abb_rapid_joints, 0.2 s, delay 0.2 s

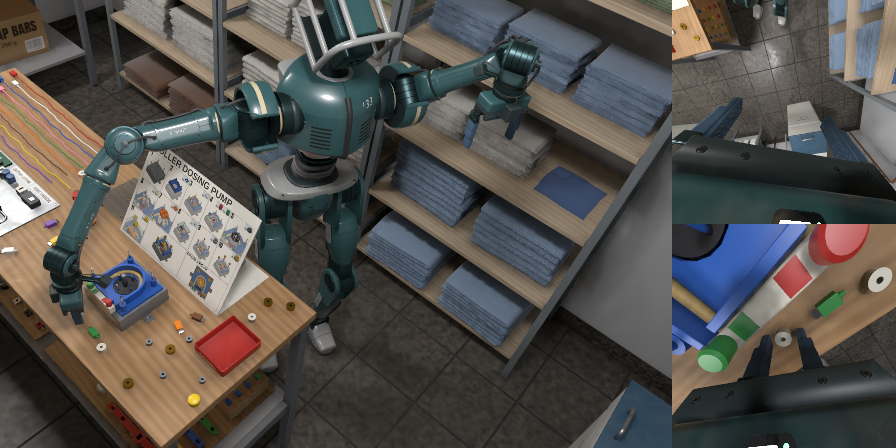R joints 97 91 -142 56 -61 54 -131, 218 -729 880, -1 -1 -100, 100 -8 0, 34. L joints 141 42 -103 85 128 -115 48, 397 232 1390, 0 0 -100, 0 100 0, 110. Torso joints 498. Base. Camera 1213 -626 2206, -59 36 -72, 40 91 12
T_ROB_R: MoveAbsJ [96.6,91.2,-142.4,55.7,-60.6,53.5,-130.7], vmax, fine, tool0;
T_ROB_R: g_MoveTo 34.2;
T_ROB_L: MoveAbsJ [141.4,41.5,-102.5,85.2,127.5,-114.7,47.9], vmax, fine, tool0;
T_ROB_L: g_MoveTo 110.0;
Set_torso [497.8];
Set_base [0.0,0.0,0.0];

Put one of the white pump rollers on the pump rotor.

T_ROB_R: MoveAbsJ [96.7,91.4,-142.3,55.8,-60.8,53.4,-130.7], vmax, fine, tool0;
T_ROB_R: g_MoveTo 11.6;
Set_base [-0.1,-0.1,0.0];
